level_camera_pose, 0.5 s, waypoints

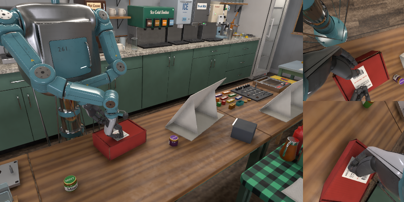R -127 615 867, 51 73 45, -69 66 -29, 0, tips 14 47 122, 21 49 125, 5 48 124. L -221 586 964, 86 42 -28, 30 -87 -39, 14, tips 15 -33 123, 21 -62 124, 5 -62 125. Base. Camera 706, 2 44 90, 100 -4 0
R468654467551573545431566471000t500500500i500500500m500500500 L445646491586542472530413461014t500500500i500500500m500500500 B500500500

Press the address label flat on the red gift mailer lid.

Rt505522488i498482491m500493496 L449647487573560468552421468000t500493501i500509501m500510500
